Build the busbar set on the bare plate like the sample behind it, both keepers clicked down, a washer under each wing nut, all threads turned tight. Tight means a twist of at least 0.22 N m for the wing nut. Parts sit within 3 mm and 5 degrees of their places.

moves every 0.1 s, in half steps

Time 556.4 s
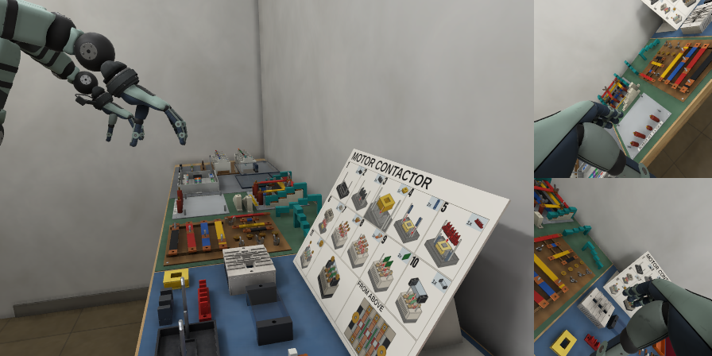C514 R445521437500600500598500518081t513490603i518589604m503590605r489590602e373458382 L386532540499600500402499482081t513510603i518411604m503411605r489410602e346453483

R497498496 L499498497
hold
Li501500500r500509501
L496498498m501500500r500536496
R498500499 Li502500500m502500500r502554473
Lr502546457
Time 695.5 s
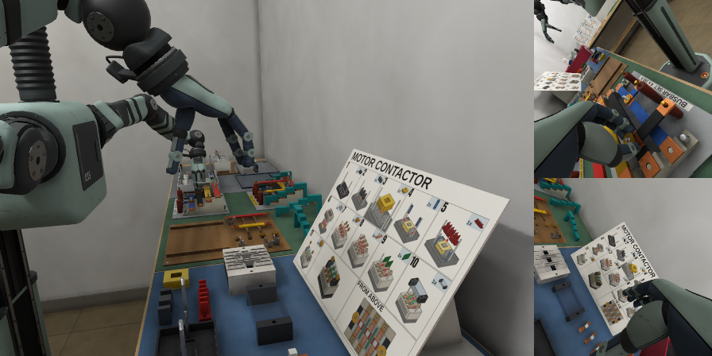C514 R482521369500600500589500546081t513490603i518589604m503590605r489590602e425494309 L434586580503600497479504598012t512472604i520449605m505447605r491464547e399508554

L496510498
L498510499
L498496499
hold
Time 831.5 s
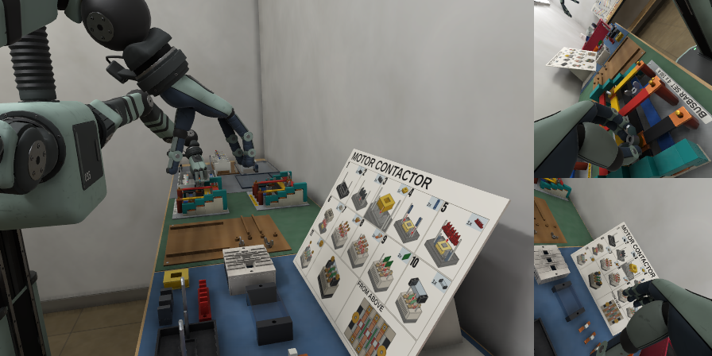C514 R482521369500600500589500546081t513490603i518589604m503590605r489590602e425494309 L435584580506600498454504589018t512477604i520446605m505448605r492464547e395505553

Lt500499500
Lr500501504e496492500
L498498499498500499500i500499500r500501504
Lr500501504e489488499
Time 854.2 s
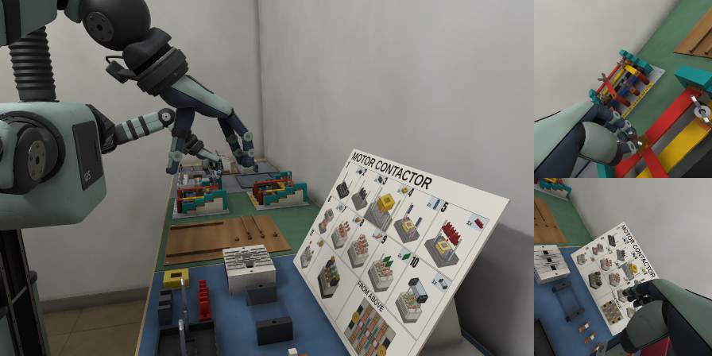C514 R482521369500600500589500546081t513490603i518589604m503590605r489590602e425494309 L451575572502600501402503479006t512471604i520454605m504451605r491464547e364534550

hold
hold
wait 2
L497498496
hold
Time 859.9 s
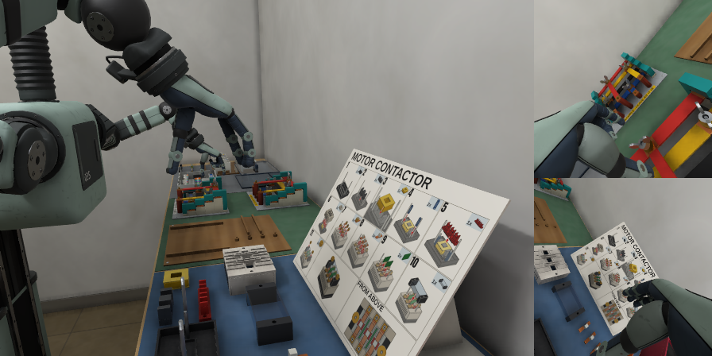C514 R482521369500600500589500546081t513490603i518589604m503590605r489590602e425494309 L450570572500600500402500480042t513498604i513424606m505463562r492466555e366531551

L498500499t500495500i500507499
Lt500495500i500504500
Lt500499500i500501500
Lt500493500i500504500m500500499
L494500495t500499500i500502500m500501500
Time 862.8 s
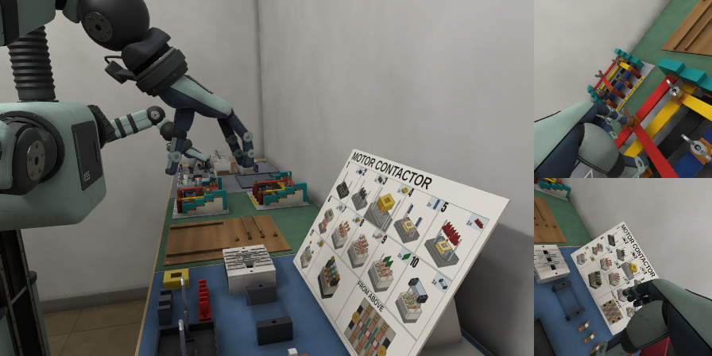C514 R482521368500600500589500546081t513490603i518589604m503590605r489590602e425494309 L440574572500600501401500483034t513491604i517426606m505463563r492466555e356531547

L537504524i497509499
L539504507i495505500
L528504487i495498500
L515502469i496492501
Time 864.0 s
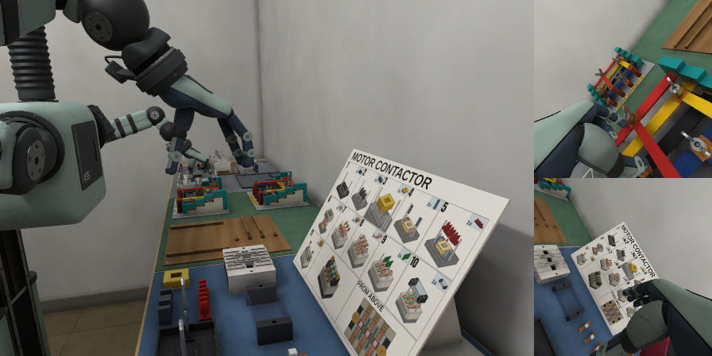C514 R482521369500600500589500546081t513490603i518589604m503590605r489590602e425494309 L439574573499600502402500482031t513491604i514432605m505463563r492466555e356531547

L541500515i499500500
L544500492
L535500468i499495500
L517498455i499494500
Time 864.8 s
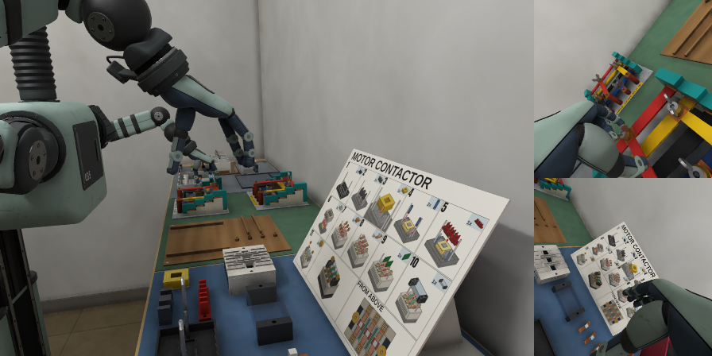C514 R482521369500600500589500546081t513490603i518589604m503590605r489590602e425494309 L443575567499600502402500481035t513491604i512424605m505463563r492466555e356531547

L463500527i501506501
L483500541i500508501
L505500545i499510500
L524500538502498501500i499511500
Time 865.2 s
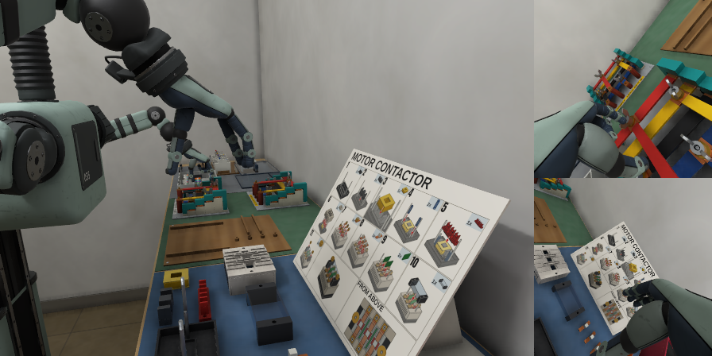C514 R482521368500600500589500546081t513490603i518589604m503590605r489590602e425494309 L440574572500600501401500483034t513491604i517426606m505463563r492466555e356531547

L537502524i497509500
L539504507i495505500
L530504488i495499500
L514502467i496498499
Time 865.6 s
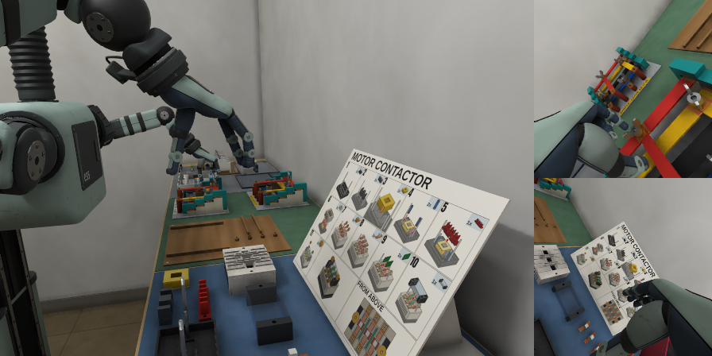C514 R482521369500600500589500546081t513490603i518589604m503590605r489590602e425494309 L447575573499600502402499482029t513491604i513435606m505463563r492466555e361528550

L489496457i499496500
L469494463
L456496481i501497500
L454500505i501501500
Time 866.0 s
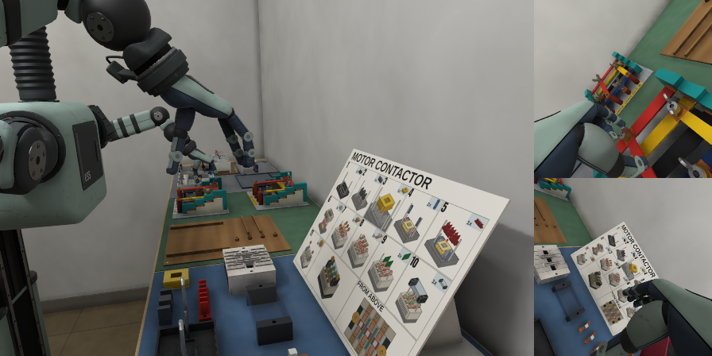C514 R482521369500600500589500546081t513490603i518589604m503590605r489590602e425494309 L443575567499600503402500481033t513491604i512427605m505463563r492466555e356531547

L463502527
L483500541i500505500
L507500545i500506500
L529500538
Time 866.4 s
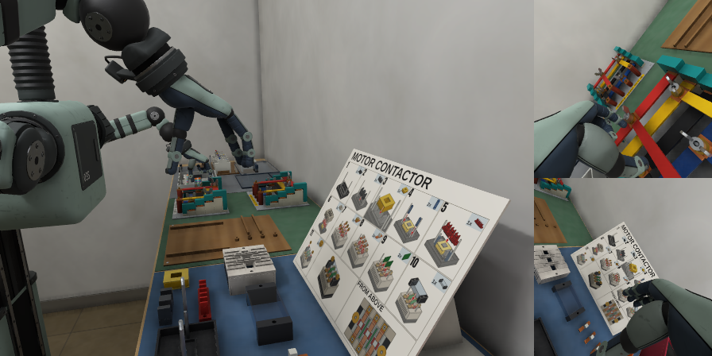C514 R482521369500600500589500546081t513490603i518589604m503590605r489590602e425494309 L439575572499600502402500482032t513491604i514431606m505463563r492466555e355531547

L541500515i499501500
L544498492i498497500
L534498470i499495500
L517498455i499493500
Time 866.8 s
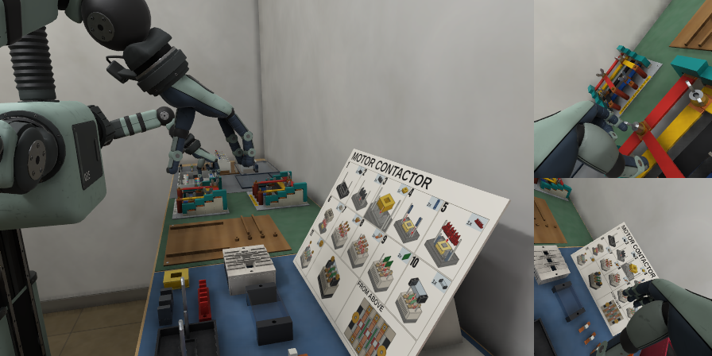C514 R482521370500600500589500546081t513490603i518589604m503590605r489590602e425494309 L447575574499600502402499481029t513491604i512436605m505463563r492466555e361528550

L492498452i500493500
L470496461i501494500
L456496481
L455498501i502503500
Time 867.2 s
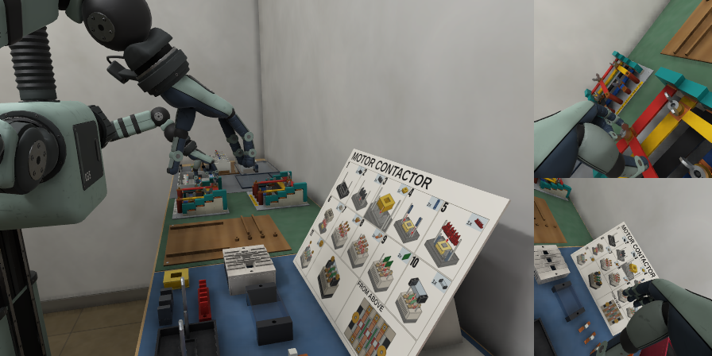C514 R482521369500600500589500546081t513490603i518589604m503590605r489590602e425494309 L443575567499600503402500481036t513491604i511422605m505463563r492466555e356531547

L467500522i502508501
L480494533i501512501
L489484523i500514501
L497478507i500508500
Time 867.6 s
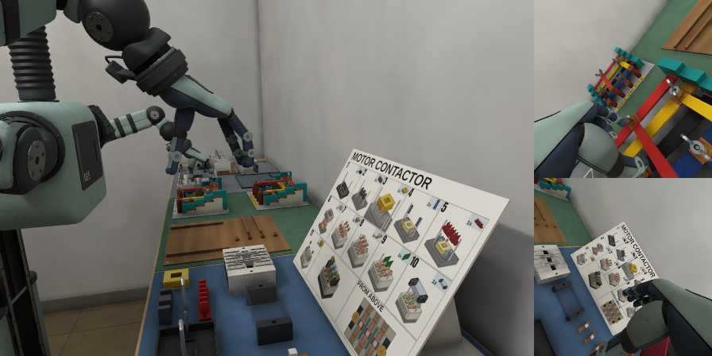C514 R482521369500600500589500546081t513490603i518589604m503590605r489590602e425494309 L439573572499600502402500481032t513491604i513430605m505463563r492466555e355531546

Li499501500
Li499498500
hold
hold
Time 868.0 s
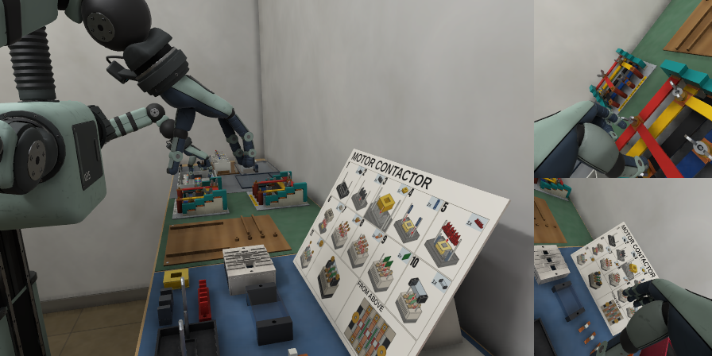C514 R482521369500600500589500546081t513490603i518589604m503590605r489590602e425493309 L439572572499600502402499481031t513491605i513431605m505463563r492466555e355531547

L501498498498484499500t500498500i500503500
L505498498498464499500t500494500i500507500
L512498499500444500500t500491500i500510500
L513498500500432500500t500489500i500511500
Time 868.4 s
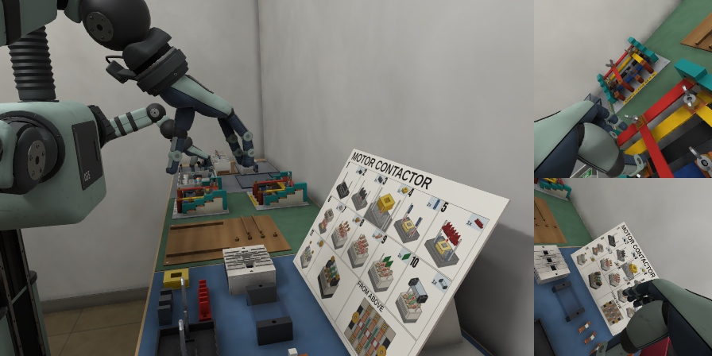C514 R482521369500600500589500546081t513490603i518589604m503590605r489590602e425493309 L440572572499600501409500459024t513487605i513437605m505463563r492466555e356530547

L516500499500424500500t500490500i500505500e541462522
L514500498500424500500t500497500i500505500e556446527
L510500498500448500500t500496500e551458520
L505498498501474498500t500498499i500504499m500500499e529480509
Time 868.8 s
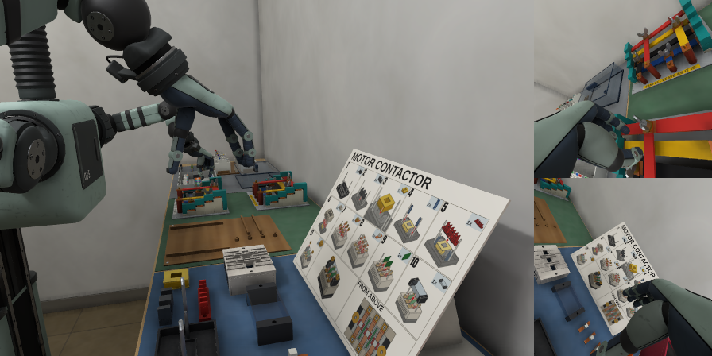C514 R482521369500600500589500546081t513490603i518589604m503590605r489590602e425493309 L444572572499600502439500421013t513479605i513444606m505463563r492466555e365522552

L500498500500486500500t501493498i501508498m500500498r500500499
L498498499500488500500t500499500i500501500m500500499r500500501
L498500499500488500500t500497499i500503499r500500499
L501500498500490500500t500493498i501506498m500500498r500500498e515486505
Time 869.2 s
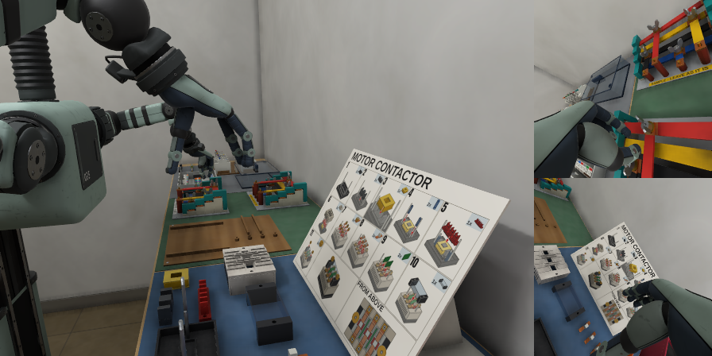C514 R482521369500600500589500546081t513490603i518589604m503590605r489590602e425494309 L444572572499600502447501415007t513475604i513447605m505464561r492466555e368521553

L500498500500490500500t500501501i500497501m500500501r500500501e514476504
Re500498500 L500498500500488500500r500500501e514474502
Re499500502 L501498498500488500500i499494502e516476503
Re499502502 L501498498500490500500e516478503
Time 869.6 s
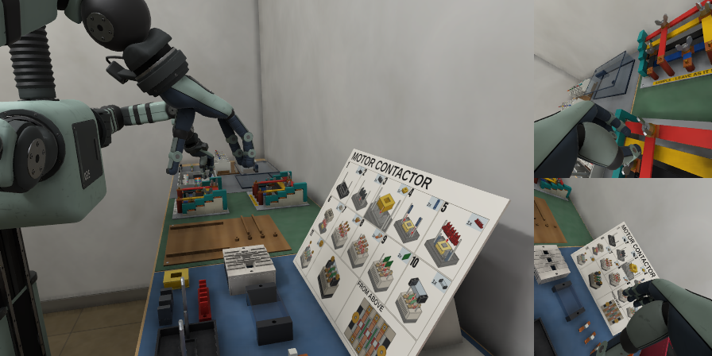C514 R482522369500600500589500546081t513490603i518589604m503590605r489590602e425493309 L445572572499600501454501411009t513476605i513445606m505464562r492466555e371515553

L500498500500490500500e515480501
Re500500500 L501498498500490500500e517480501
L500500500500490500500e515482501
L497502501500490500500e515486501
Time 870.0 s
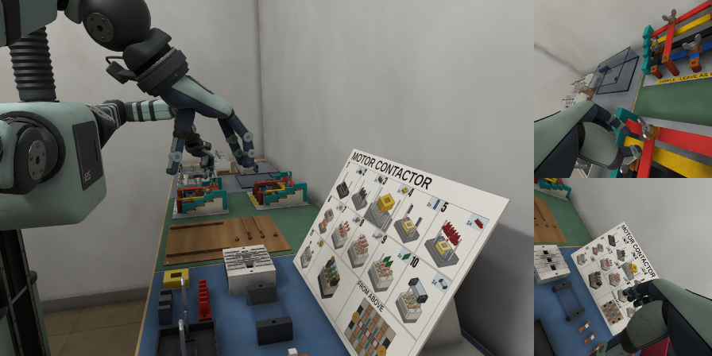C514 R482522369500600500589500546081t513490603i518589604m503590605r489590602e425494309 L445572572499600501461500408010t513476605i513445606m505464562r492466555e375511554

L497500501501490498500e511492501
hold
hold
hold
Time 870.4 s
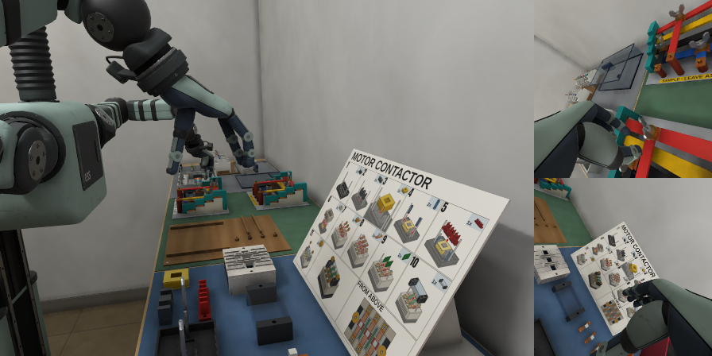C514 R482521369500600500589500546081t513490603i518589604m503590605r489590602e425493309 L445572572499600501465501406010t513476605i513445606m505464562r492466555e376510554

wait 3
L498498499
L497498501500502500500
L498496504
L497496505499502502500e496502500
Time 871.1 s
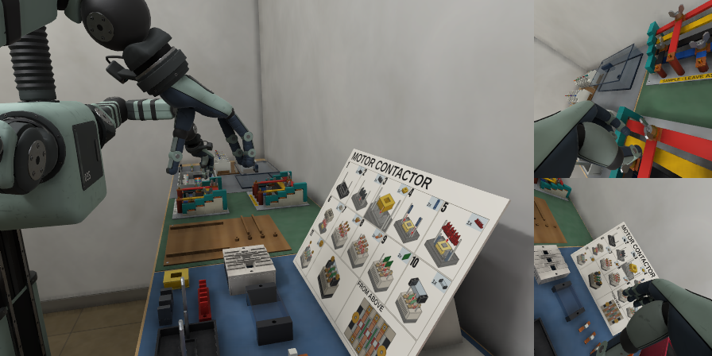C514 R482521369500600500589500546081t513490603i518589604m503590605r489590602e425493309 L445572573499600501464501407010t513476605i513445606m505464562r492466555e375510554

L497496505497504501500e497510501
L497496505e496508500
L497496507499504502500e496506500
L497496507499504502500e497508501
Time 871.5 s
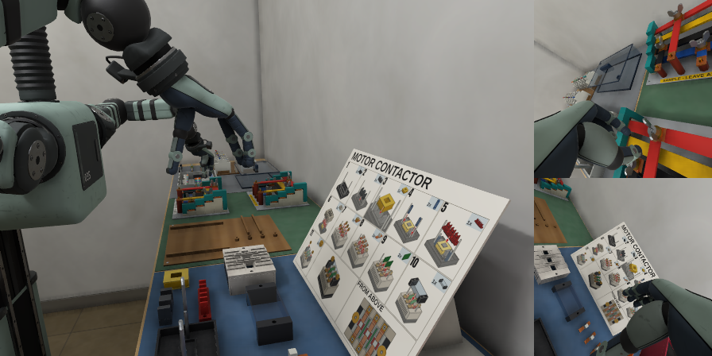C514 R482521369500600500589500546081t513490603i518589604m503590605r489590602e425494309 L445571575498600500461499408010t513476605i513445606m505464562r492466555e374511554

L499496506499506502500e497510501
L500496509497508501500e497508501
L500496509497508501500e495514502
L501494507497508501500e496512500
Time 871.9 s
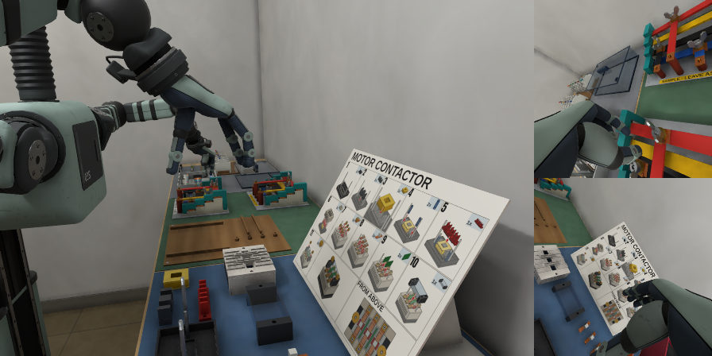C514 R482521369500600500589500546081t513490603i518589604m503590605r489590602e425493309 L445571577497600498457497410010t513476605i513445606m505464562r492466555e373513554

L501496507497508501500
L503496508497510501500e499510502
L504496506499512502500
Re501500498 L506494505497512501500e502518501
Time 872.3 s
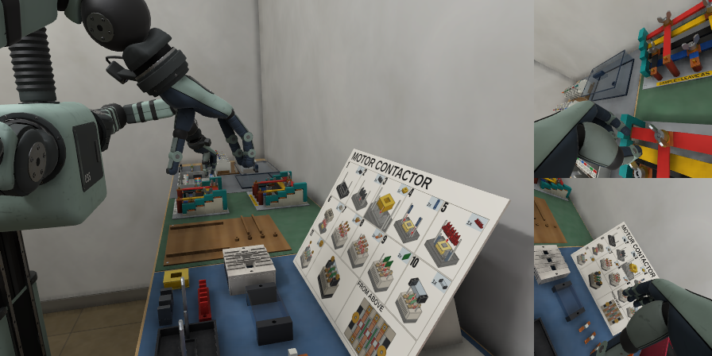C514 R482521369500600500589500546081t513490603i518589604m503590605r489590602e425494309 L446570578495600497450495414010t513476605i513445606m505464562r492466555e373515554

L506494507498512499500e501516503
Re502498501 L510494507498514499500e504516502
L508496506499514502500e503512499
Re500498500 L512492503500514500500e506510501
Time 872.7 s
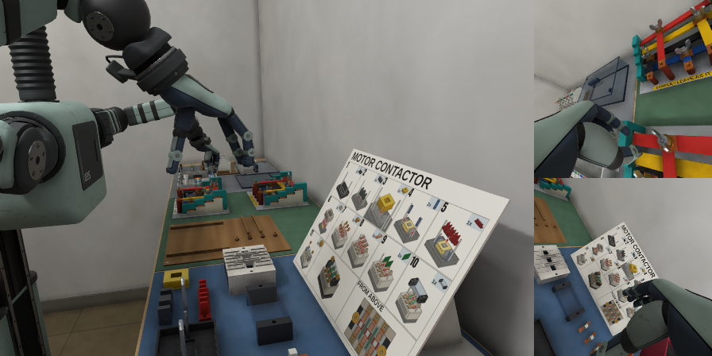C514 R482521369500600500589500546081t513490603i518589604m503590605r489590602e425493309 L448569580494600496442493419010t513476605i513445606m505464562r492466555e373518554

L512492503498514499500e504510500
Re502500501 L514490504499516497500e506512501
L511490505501514498500e506510501
Re503502499 L514488504501514498500e508508502
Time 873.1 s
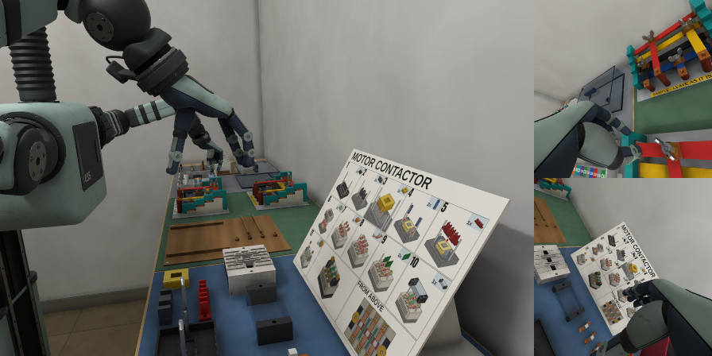C514 R482521369500600500589500546081t513490603i518589604m503590605r489590602e425494309 L451568581494600496433494426010t513476605i513445606m505464562r492466555e374520554

L512490503502514501500e509506500
L514488502503514499500e508502502
Re502500501 L512490503503514499500e508506502
L512488503501514498500e506504501
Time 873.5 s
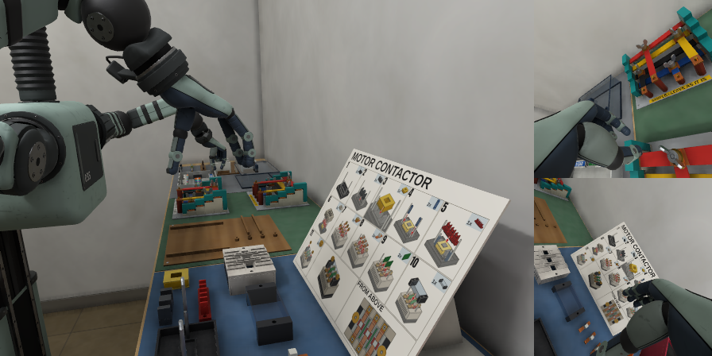C514 R482521369500600500589500546081t513490603i518589604m503590605r489590602e425494309 L454566582494600498427494432010t513476605i513445606m505464562r492466555e376521554

L512486503501512498500e507502499
L510490502503510499500e507502499
L508488502503510499500e506500501
L508488502503510499500e505502498
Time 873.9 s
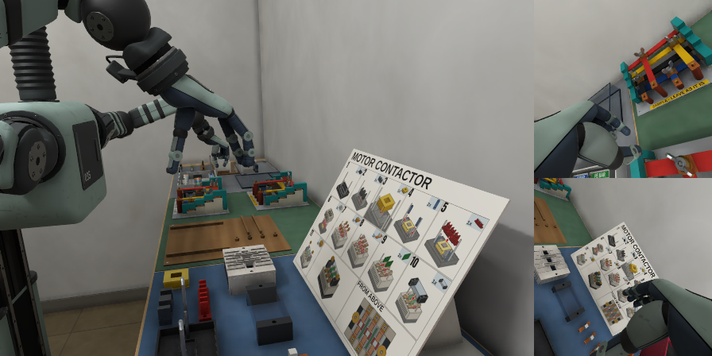C514 R482521369500600500589500546081t513490603i518589604m503590605r489590602e425494309 L456564583494600500421496439010t513476605i513445606m505464562r492466555e377522554

L506490501503508499500
L505490503503506499500
L502494501503504499500
L502494501501504498500
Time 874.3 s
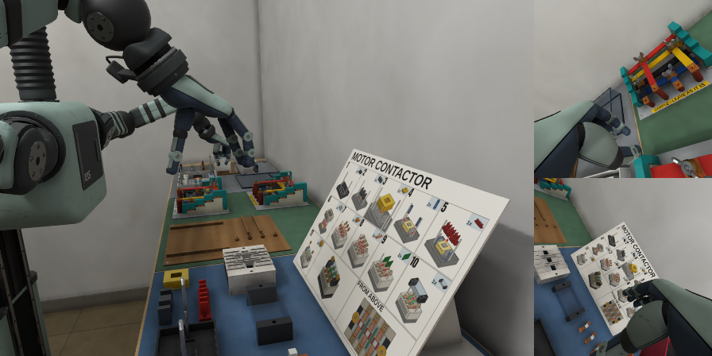C514 R482521369500600500589500546081t513490603i518589604m503590605r489590602e425494309 L458562584495600502418497442010t513476605i513445606m505464562r492466555e378522555

hold
L501496498500502500500
L499498497
hold
hold
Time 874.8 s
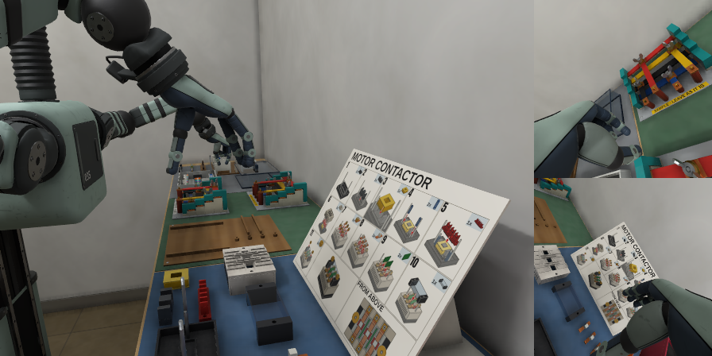C514 R482521369500600500589500546081t513490603i518589604m503590605r489590602e425494309 L458562584495600502417497444010t513476605i513445606m505464562r492466555e378521555

hold
L499498497
L501498494500498500500
L505498489497494501500
L510498483495490502500
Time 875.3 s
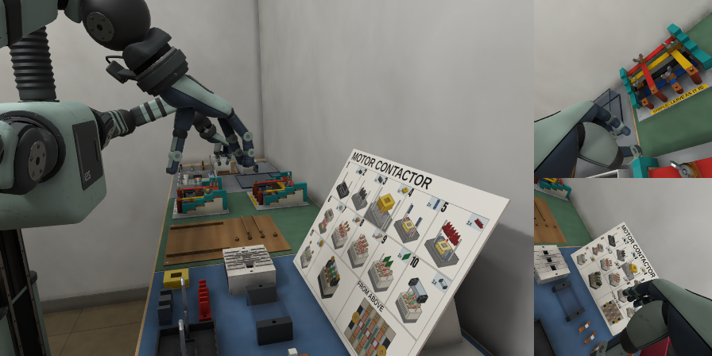C514 R482521369500600500589500546081t513490603i518589604m503590605r489590602e425494309 L459562582495600500419496441010t513476605i513445606m505464562r492466555e379520555

L516498476493486501500
L517500473490480502500
L517502468489476504500e528450498
L515506467489472504500e533440496
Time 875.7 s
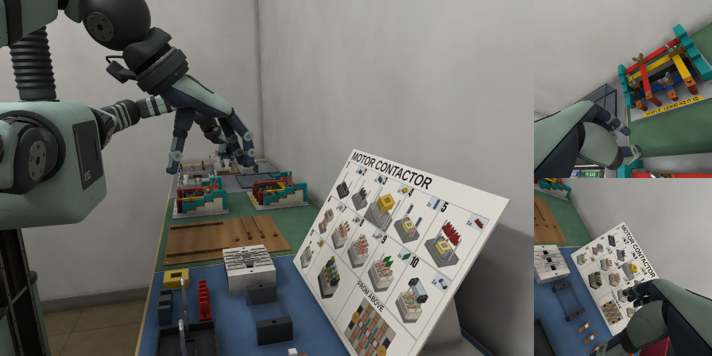C514 R482521369500600500589500546081t513490603i518589604m503590605r489590602e425494309 L463563576493599492429490430010t513476605i513445606m505464562r492466555e384512555

L512508466491468505500e537436491
L504514469490462506500e542436487
L498516471492458507500e546434482
L491516476497454507500e548436478
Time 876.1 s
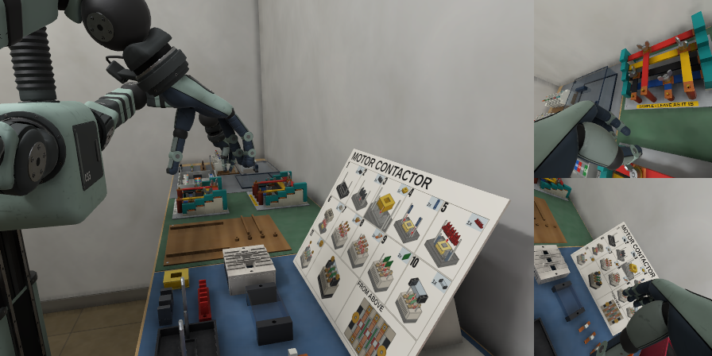C514 R482521369500600500589500546081t513490603i518589604m503590605r489590602e425494309 L464566570491598485453482414010t513476605i513445606m505464562r492466555e392499552

L484516482499450506500e550438473
L478514490502450505500e550442469
L473510496505448504500e552444465
L471506502509448504500e551450462
